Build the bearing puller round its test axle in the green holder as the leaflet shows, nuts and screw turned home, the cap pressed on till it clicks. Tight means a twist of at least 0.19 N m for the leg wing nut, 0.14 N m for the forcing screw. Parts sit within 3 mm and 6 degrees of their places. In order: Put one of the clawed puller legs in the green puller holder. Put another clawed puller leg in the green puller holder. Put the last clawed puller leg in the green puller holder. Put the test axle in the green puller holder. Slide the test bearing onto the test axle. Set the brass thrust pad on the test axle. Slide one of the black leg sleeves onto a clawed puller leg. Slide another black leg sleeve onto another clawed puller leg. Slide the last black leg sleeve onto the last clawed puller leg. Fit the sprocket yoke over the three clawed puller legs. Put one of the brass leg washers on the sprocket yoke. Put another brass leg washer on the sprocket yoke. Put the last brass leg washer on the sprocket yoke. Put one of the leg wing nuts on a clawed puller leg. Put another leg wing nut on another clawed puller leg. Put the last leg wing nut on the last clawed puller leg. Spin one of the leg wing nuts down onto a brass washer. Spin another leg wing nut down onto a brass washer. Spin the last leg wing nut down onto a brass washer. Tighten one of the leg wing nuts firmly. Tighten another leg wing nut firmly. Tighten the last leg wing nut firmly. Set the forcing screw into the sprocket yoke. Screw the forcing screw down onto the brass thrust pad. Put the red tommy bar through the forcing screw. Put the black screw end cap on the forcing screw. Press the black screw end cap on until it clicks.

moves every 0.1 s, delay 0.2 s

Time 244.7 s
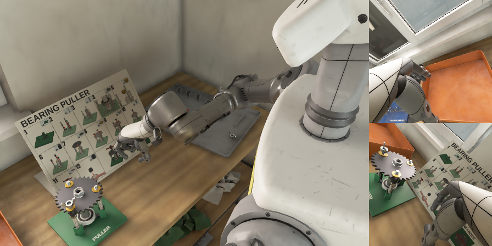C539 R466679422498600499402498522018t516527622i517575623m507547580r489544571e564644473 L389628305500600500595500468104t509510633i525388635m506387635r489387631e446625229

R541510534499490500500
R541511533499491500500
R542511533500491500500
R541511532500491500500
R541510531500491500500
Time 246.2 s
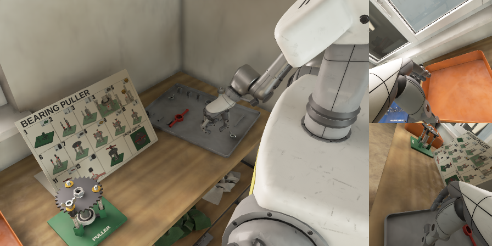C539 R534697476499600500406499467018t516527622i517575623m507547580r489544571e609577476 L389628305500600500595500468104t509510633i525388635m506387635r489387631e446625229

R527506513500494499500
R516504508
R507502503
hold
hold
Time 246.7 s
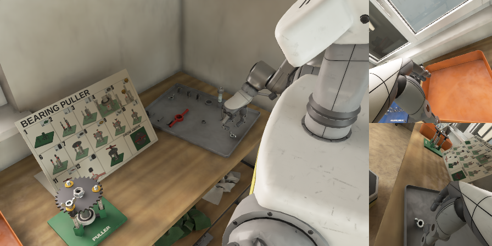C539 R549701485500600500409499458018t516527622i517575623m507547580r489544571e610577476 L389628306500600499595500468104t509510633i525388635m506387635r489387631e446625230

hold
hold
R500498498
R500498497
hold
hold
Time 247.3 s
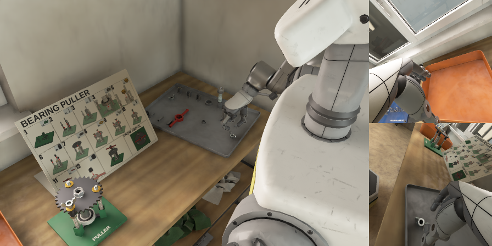C539 R548700484500600500409500458018t516527622i517575623m507547580r489544571e610576476 L389628305500600499595500468104t509510633i525388635m506387635r489387631e446625230

hold
R500507499501499500500
R500516499
R501520499500499500500
R501520499
R501516499
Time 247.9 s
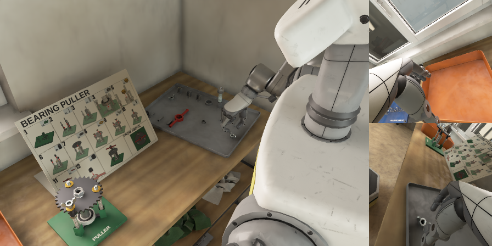C539 R548705484500600500410500457018t516527622i517575623m507547580r489544571e610583477 L389628305500600499595500468104t509510633i525388635m506387635r489387631e446625230

R501511499
R501505499
hold
Ri500500501
hold
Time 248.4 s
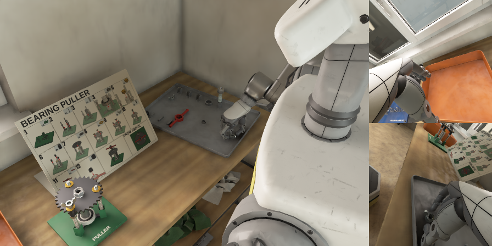C539 R548712484500600500410500457018t516527622i517575623m507547580r489544571e610588478 L389628305500600500595500468104t509510633i525388635m506387635r489387631e446625230

Rt500502500i500499501
Rt501505500i500496501
hold
R501501499t501505500i501495500
Rt501505500i501495500
Rt501505500
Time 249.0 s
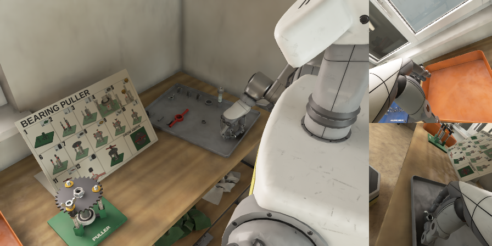C539 R548712484500600500410500457011t517531622i518571623m507547580r489544571e610588478 L389628305500600500595500468104t509510633i525388635m506387635r489387631e446625230

Rt501505500i500496501
Rt500501500i500500501
Rt500503499i500497499m500500499
Rt501506498i501495498m500500497r500500497
Rt500507497i501493497m500500496
Rt500507498r500500497
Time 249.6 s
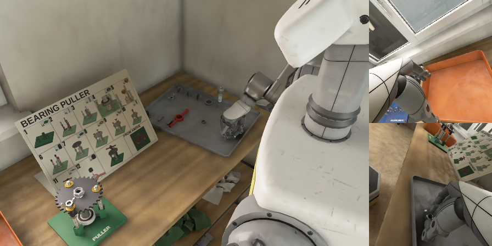C539 R548712484500600500410500457005t517536622i518568623m507547579r489544570e610588478 L389628305500600499595500468104t509510633i525388635m506387635r489387631e446625230

Rt500507498i501493498m500500497r500500497
Rt500507498m500500497r500500497
R502499499t500506498m500500497r500500497
R502493499t500505499i501495499m500500497r500501497
R500486498t500503499i500497499m500500497r500501497
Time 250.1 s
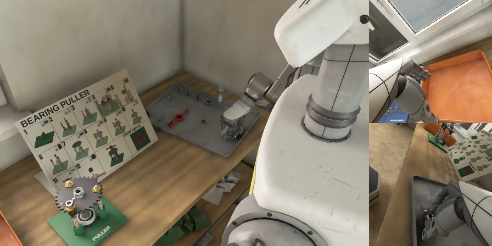C539 R548712484500600500410500457004t517536622i519567623m507547573r489544565e610588478 L389628305500600499595500468104t509510633i525388635m506387635r489387631e446625230

R492479493500498500500t500502500i500498500m500501498
R482475487500497500500i500498499m500501500r500501500
R471477480500496500500t500502499m500500502r500500502
R462481473500495500500t500502499
R458485470500495500500
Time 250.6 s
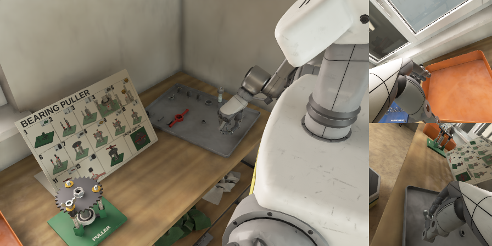C539 R540702479500600500412500453005t517536622i518567623m507548572r489545563e608581477 L389628305500600499595500468104t509510633i525388635m506387635r489387631e446625230

R458488469500495501500
R457489469499495501500
R456488470499495500500t500503499i501497499
R456488470499495500500t500504499i501496499
R457488469499495500500t500504499m500500499r500501499
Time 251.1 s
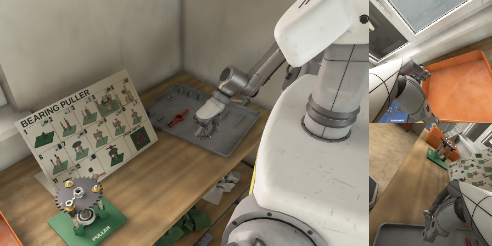C539 R517695462500600501416501445005t517535622i518567623m507547573r489545564e598586482 L389628305500600499595500468104t509510633i525388635m506387635r489387631e446625230

R457488469499495500500t500505499m500501498
R456488469500495500500t500505499r500501498
R457488469500496500500t500505499i501495498m500501498
R457488469499496500500t500505499m500500499
R457488470499495500500
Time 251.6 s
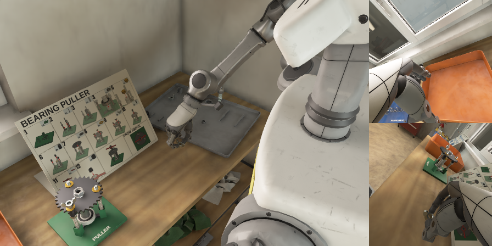C539 R492689446500600501422501438005t517536622i519567623m507548571r489546562e575588486 L389628305500600499595500468104t509510633i525388635m506387635r489387631e446625229

R456488470500495500500
R457488469500495501500
R457488469500495501500
R457488469500495500500
R457488469500495500500
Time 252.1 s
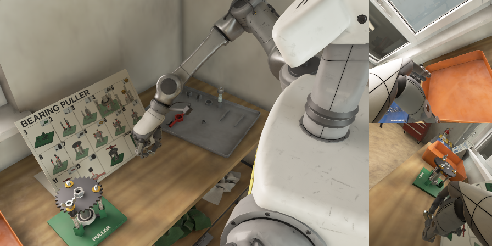C539 R468684429500600500428500430005t517536623i519567623m507548570r489546562e546586484 L389628305500600499595500468104t509510633i525388635m506387635r489387631e446625229

R457488470500495501500
R458488470500496501500
R458489470500496501500
R457489470500495501500
R458488471500495501500
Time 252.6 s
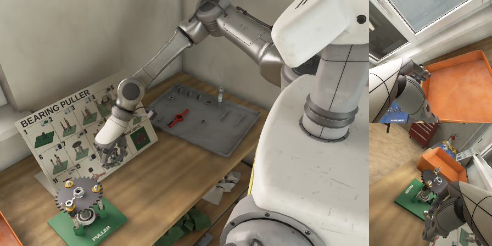C539 R444678413501600500435500424005t517536623i519567623m507548570r489546562e521586474 L389628305500600499595500468104t509510633i525388635m506387635r489387631e446625229

R461489472500496501500
R466490475500496501500
R472492480500497501500
R479493485500498501500
R487495491
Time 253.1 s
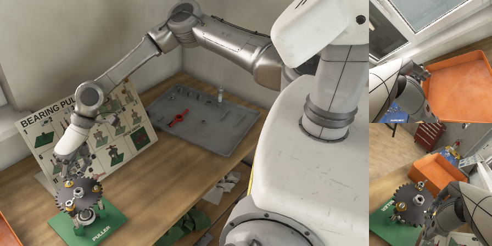C539 R423673398501600500441500419005t517536622i519567623m507548570r489546562e503589461 L389628305500600499595500468104t509510633i525388635m506387635r489387631e446625229

R495497496500499501500
hold
R501499500500500501500
hold
hold
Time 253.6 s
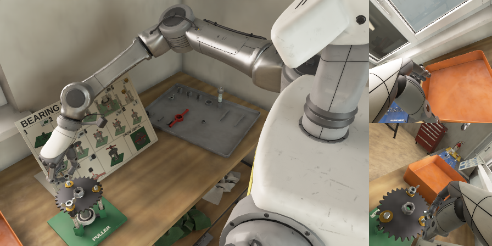C539 R419672395500600500443500418005t517536622i519567623m507548570r489546562e499590458 L389628305500600500595500468104t509510633i525388635m506387635r489387631e446625229

R502501500500500501500
R502503501
R501503501500500502500
R501503500
R501503500500500502500
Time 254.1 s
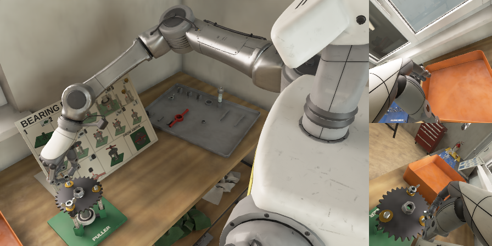C539 R418673395498600500443499418005t517536622i519567623m507548570r489546562e500591459 L389628305500600500595500468104t509510633i525388635m506387635r489387631e446625229

R501503501
R502504501
R502504500
R501503500
R501503500
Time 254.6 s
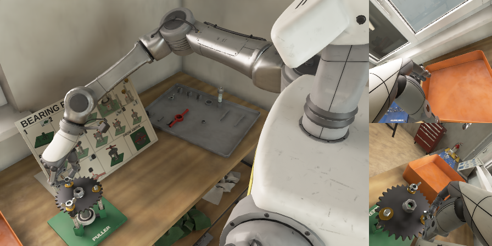C539 R418676395497600500443498418005t517536623i519567623m507548570r489546562e500593459 L389628305500600500595500468104t509510633i525388635m506387635r489387631e446625229

hold
hold
R501499501
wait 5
Rt500503499i500498499
R501499500t500501500i500499500
Rt500499500i500501500
hold
Rt500499500i500501500
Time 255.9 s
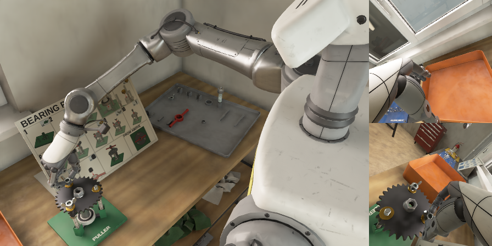C539 R418676395497600500443498418007t517535623i519568623m507548570r489546562e500593459 L389628305500600500595500468104t509510633i525388635m506387635r489387631e446625229

R502497501t500499500i500501500
R503487501500502500500t499495500i499504500
R507478504500504500500t499492500i499507500m500499505r500499504
R521481514500509500500i499506500m500500506r500499506
R535489525500514500500i499503500m500500507r500499506
R543498531500517500500m500500505r500499505
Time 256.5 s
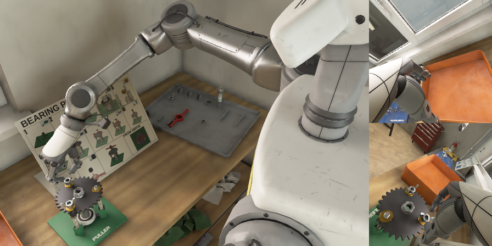C539 R422670398496600501437498423017t516528623i518574623m507547574r489545566e504584462 L389628305500600500595499468104t509510633i525388635m506387635r489387631e446625229

R545505533500517499500m500499504r500499503
R545509532500517499500r500499502
R545510531500517499500
R545509531500517499500e508461491
R543508530500517499500e515476500
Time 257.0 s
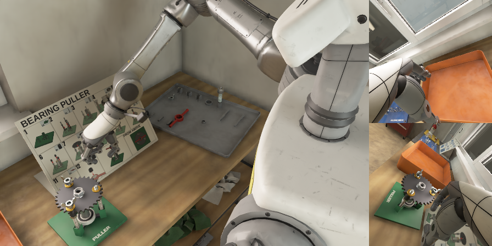C539 R446672416496600501415498447018t516526623i517575623m507547580r489543571e517563467 L389628305500600500595500468104t509510633i525388635m506387635r489387631e446625229

R539508530500516499500e531501518
R536509533501515499500e540514526
R535511536501515499500e542517525
R534511539501516500500e544517522
R531510542500517500500e547518519
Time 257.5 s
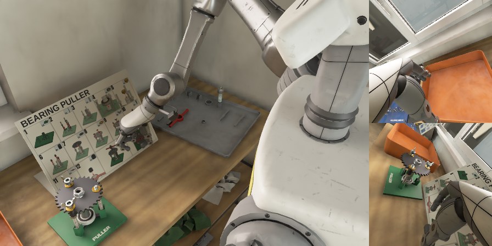C539 R466677433498600501403499476018t516526623i517575623m507547580r489543571e535561476 L389628305500600500595500468104t509510633i525388635m506387635r489387631e446625229

R528510545500518500500e550521517
R525510547500518500500e547521513
R521510549500518500500e542520509
R518511550501518500500e538520507
R516511551501517500500e531519504
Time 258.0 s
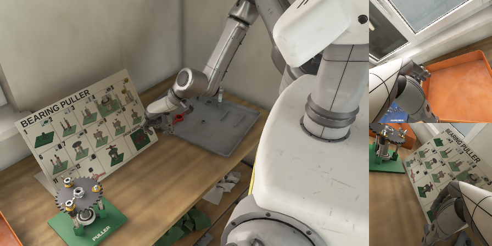C539 R480683459499600501400499509018t516526623i517575623m507547580r489543571e562571484 L389628305500600500595500468104t509510633i525388635m506387635r489387631e446625229

R513510552500517500500e523517502
R510509552500518500500
R508509552501518500500
R506509552501518501500
R505509553501518501500
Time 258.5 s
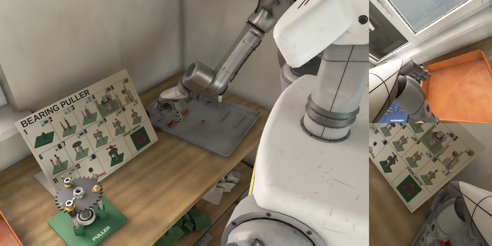C539 R487689488501600501409500542018t516526623i517575623m507547580r489543571e574578485 L389628305500600500595500468104t509510633i525388635m506387635r489387631e446625229

R503509552501517500500
R501509552501518500500e483509502
R499508552501518501500e478509502
R499508553501518501500
R498508553501518500500
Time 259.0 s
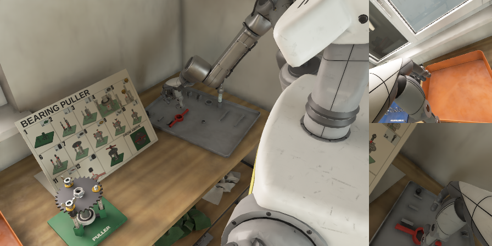C539 R489695517501600500428500570018t516526623i517575623m507547580r489543571e569583486 L389628305500600499595500468104t509510633i525388635m506387635r489387631e446625229

R496508550501517500500e472517500
R495507547501515500500e473519499
R496506539501513500500e477520499
R495503529502510500500
R497502517502507500500
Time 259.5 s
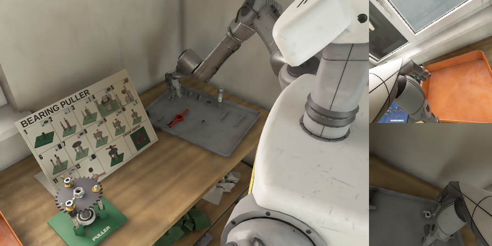C539 R488700544501600499452501588018t516526623i517575623m507547580r489543571e557591486 L389628306500600499595500468104t509510633i525388635m506387635r489387631e446625229

R497499506
hold
hold
hold
hold
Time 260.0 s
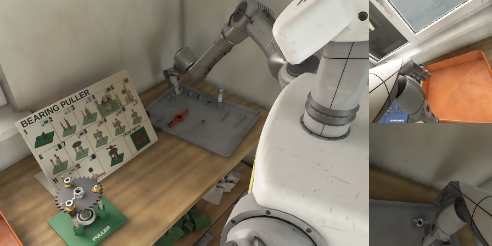C539 R487701549501600500458500591018t516526623i517575623m507547580r489543571e554593486 L389628305500600499595500468104t509510633i525388635m506387635r489387631e446625229

R499507498t500502500i500499501
R499515497i500499500
R500520497500500501500t500505499i500496499m500500499r500500499
R501519498t500502500i500498500m500500501r500500501
R500516498t500502500i500499500m499500500r500500501
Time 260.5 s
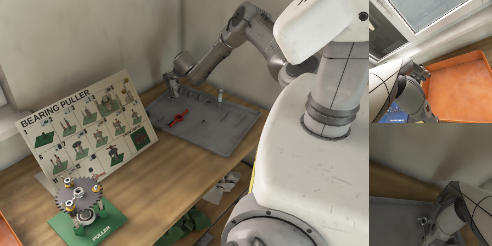C539 R487706549500600500458500591015t516529622i517573623m507547580r489543571e553598485 L389628305500600499595500468104t509510633i525388635m506387635r489387631e446625229

R501510499t500499500m500500501r500500501
R501504499i500499500
hold
R501500498
hold
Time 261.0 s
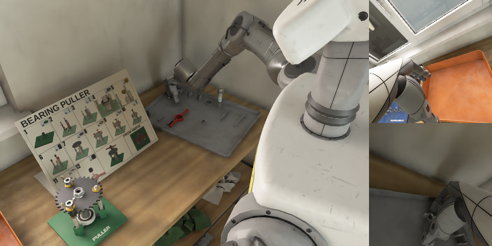C539 R486712549500600500458500591013t516529622i518572623m507547580r489543572e552603485 L389628305500600499595500468104t509510633i525388635m506387635r489387631e446625229

Rt500502500i500499500
Rt501505500i501496500
hold
Rt501505500i501496500
Rt501505500i500496501
Rt501505500
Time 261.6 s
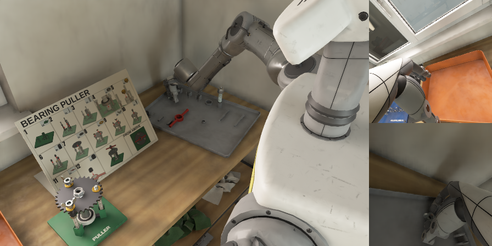C539 R486712549500600500458500591007t517534622i519568623m507547580r489543572e552604485 L389628305500600499595500468104t509510633i525388635m506387635r489387631e446625229

R501500499t500501500i499500500
Rt500503499i500498499m500500499r500500499
Rt500506497i501495497m500500497r500500497
Rt500507497i501493497m500500496
Rt500506498r500500497
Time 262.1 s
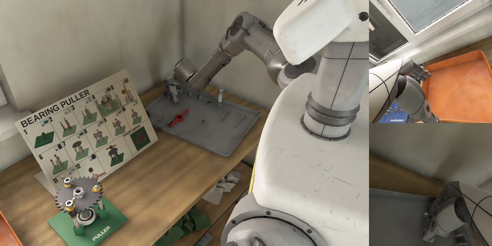C539 R486712549500600500458500591004t517537622i518567623m507547579r489543570e552604485 L389628305500600499595500468104t509510633i525388635m506387635r489387631e446625229

R501498499t500506498i501494498m500500497r500500497
R501493499t500505499i501495499m500500497r500500497
R501486497500499500500t500505499m500500497r500500497
R501478489500495500500t500505499m500500497r500501497
R501474478500491500500t500504499m500500497r500501497
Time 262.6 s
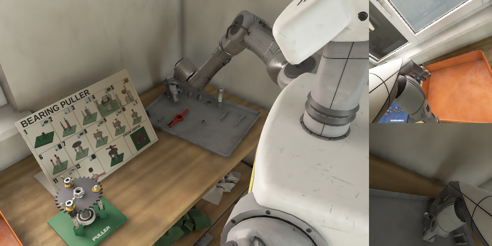C539 R487709548500600500457500590003t517537622i519567623m507547574r489543566e553601485 L389628306500600499595500468104t509510633i525388635m506387635r489387631e446625229

R502477463500488500500t500504499m500500497r500501497
R502481452499485500500t500504499m500501497r500501498
R503487447499484500500t500504499i501496499e522484500
R502490445499484500500e519487500 Le498502502
R502490444499484500500e518488499
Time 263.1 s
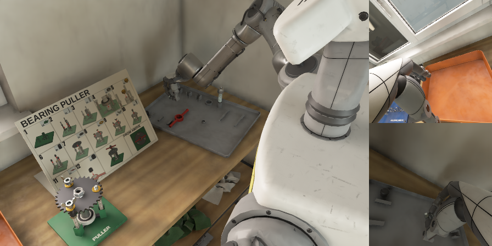C539 R487699528500600501437499578004t517537622i519566623m507548569r489545562e567590487 L389628305500600500595500468104t509510633i525388635m506387635r489387631e446625229

R502489445499484500500t500504499i500496498r500501500
R502491445498484500500t500504499
R499489445498484500500t500504499
R497490445499484500500t500504498
R494490445499484500500e496495500
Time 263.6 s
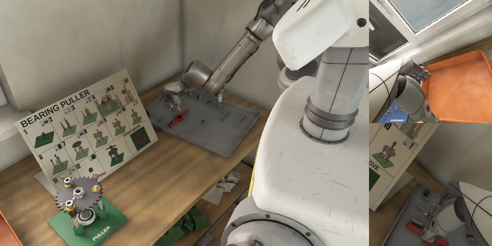C539 R488693498500600501417499556004t517536622i518566623m507548569r489546562e576585486 L389628305500600499595500468104t509510633i525388635m506387635r489387631e445625230

R491490446499484500500e489495500
R488490447499484500500
R485490447499484500500t500504499
R483489447499484500500
R482489449499484500500
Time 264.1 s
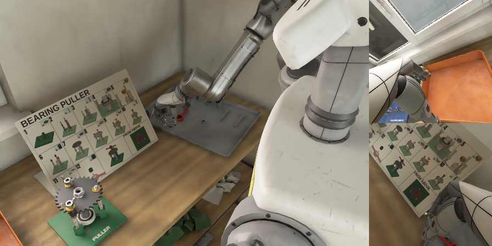C539 R482688469499600501404499529004t517536622i518566623m507548569r489546562e572583486 L389628305500600499595500468104t509510633i525388635m506387635r489387631e445625230

R480489450499484500500e468498499
R479489450499485500500t500504499e464497498
R478489450500485500500t500504499e461498496
R477490451500484500500t500504499e457497493
R476490452499484500500t500504499
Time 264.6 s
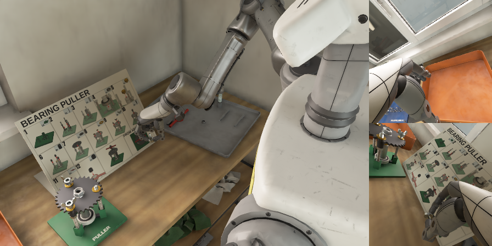C539 R470683442500600500400500500004t517536622i518566623m507548569r489546562e555582485 L389628305500600499595500468104t509510633i525388635m506387635r489387631e446625229

R475489454499485500500t500504499
R475489454500485500500t499504499
R474489454500485500500t499504499e453491482
R473489454500484500500t499504499e452488478
R473489456500485500500t499504499e454487475
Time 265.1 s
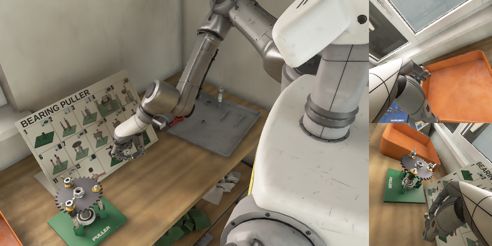C539 R456677416500600500404500471004t517536622i518566623m507548569r489546562e531579478 L389628305500600499595500468104t509510633i525388635m506387635r489387631e446625229

R474490458499486501500t499504499e458488474
R476491463499487501500t499504499e464489475
R481492470500489501500t499504499
R486493478500493501500t499505499
R491495486499495500500t499505499
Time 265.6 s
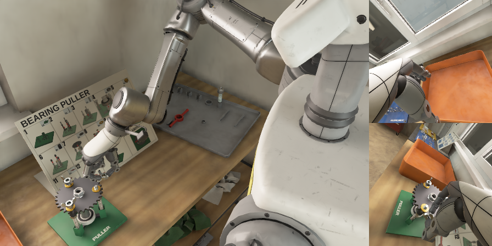C539 R442673394500600500415500447004t517536622i518566623m507548569r489546562e509572464 L389628305500600499595500468104t509510633i525388635m506387635r489387631e446625229

R496497494t499505498i501495498
Rt499505498
R502499501500500501500t499505498
Rt499504499
Rt499504499
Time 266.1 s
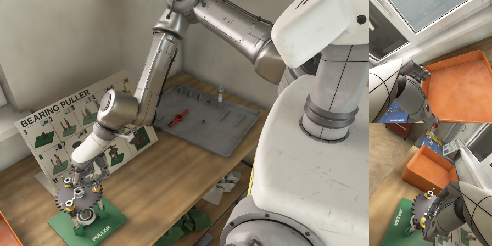C539 R439672390500600500418500443004t517537622i519566623m507548569r489546562e506570461 L389628305500600500595500468104t509510633i525388635m506387635r489387631e446625229

Rt499504499
Rt499505498
R502500501t499505498
R502500502t499505499
Rt499504499
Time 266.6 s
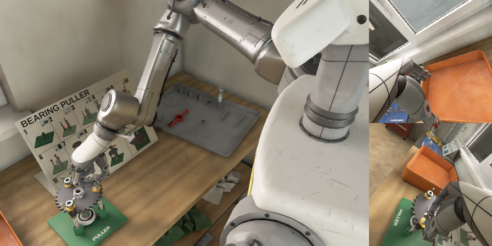C539 R439672390500600500418500443004t517537622i519566623m507548569r489546562e506571461 L389628305500600500595500468104t509510633i525388635m506387635r489387631e446625229

R502499501t499504499
Rt499505498
Rt499505498
R501500500t499505498
R501502501500500501500t499504499
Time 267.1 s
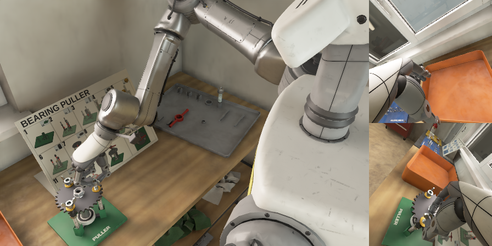C539 R440672391500600500418500443004t517537622i519566623m507548569r489546562e506571462 L389628305500600500595500468104t509510633i525388635m506387635r489387631e446625229

R501503501t499504499
R501503501500500502500t499504499
R501503500t499505499
R501503501500500502500t499505498
R501503501t499505498
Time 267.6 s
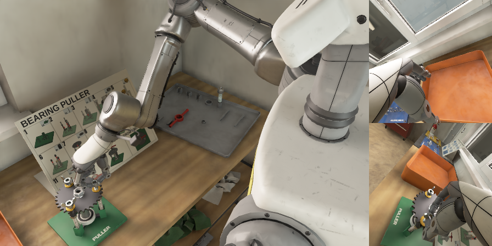C539 R439674391498600500418498443004t517536622i519566623m507548569r489546562e507574463 L389628305500600500595500468104t509510633i525388635m506387635r489387631e446625229

R501504501t499505498
R501504500t499504499
R502504500t499504499
R502502500t499505499
Rt499505499
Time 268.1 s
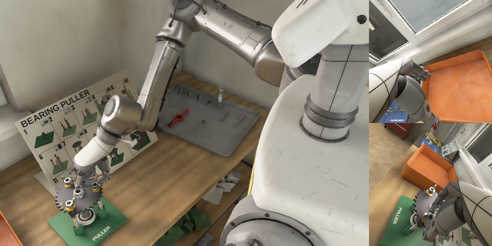C539 R439676391497600500418497443004t517536622i519566623m507548569r489546562e507578464 L389628305500600500595500468104t509510633i525388635m506387635r489387631e446625229

R501501500t499505499
Rt499505499
Rt499505499
Rt499502499i500498499
R501500501t500501500i500500501
Rt500499500i500501500
hold
R502499500t500499500i500501499
Rt500499500i500501500
R501494500t499495500i499505500m500500501
R501486500t499492500i499507501m500499505r500498505
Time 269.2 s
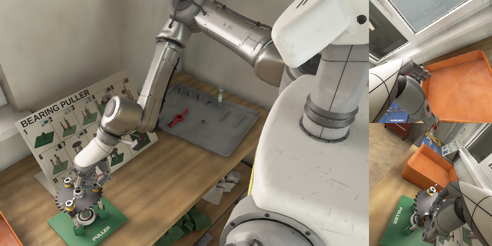C539 R439676391497600500418497443007t517534622i519568623m507548569r489546562e507578464 L389628305500600500595500468104t509510633i525388635m506387635r489387631e446625229

R502479500m500500506r500498507
R502476500m500500507r500498507
R502480501t500499500m500500506r500499505
R501490501
Rm499500503
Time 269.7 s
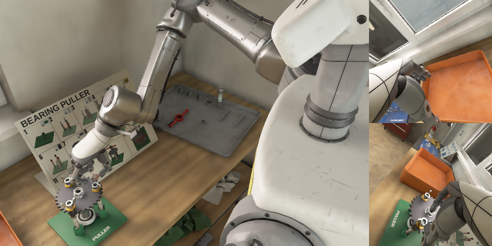C539 R439667391497600500418497443018t516527622i518575624m507547577r489543570e509568463 L389628305500600500595500468104t509510633i525388635m506387635r489387631e446625229

hold
Rm500500501
Rt500502501i499504501m500500501
Rt503520503i498524505m499502518r500499508
Rt508549498i502550501m497529548r498508536
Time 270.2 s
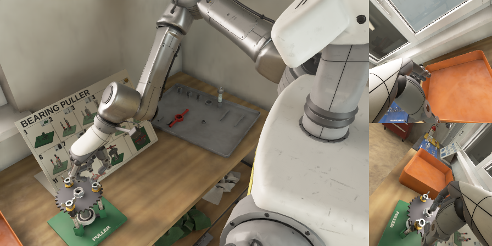C539 R439666391497600500418497443018t516527622i517576624m507547580r489543571e508568463 L389628305500600500595500468104t509510633i525388635m506387635r489387631e446625229

Rt512564486i506565486m498585548r495553557
Rt511556476i511552478m499607515r491601534
Rt507533480i509523486m501587479r491598500
Rt502510492i506510491m501540475r499556480
Ri503502498m500511490
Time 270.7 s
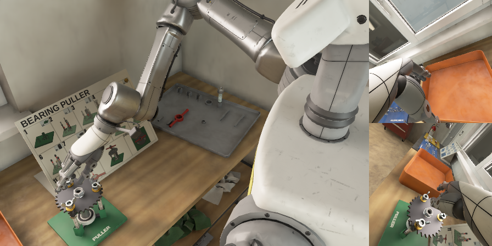C539 R439666391497600500418497443036t529599607i526650610m504653622r480635623e508568463 L389628305500600500595500468104t509510633i525388635m506387635r489387631e446625229

Rt500498500i502494506m500480514r502496503
Rt499493500i503480516m500418522r504442519
Rt498488498i503475519m501385482r507397491
Rt498489498i502481512m501409443r507405448
Rt499492499m501462443r505451438
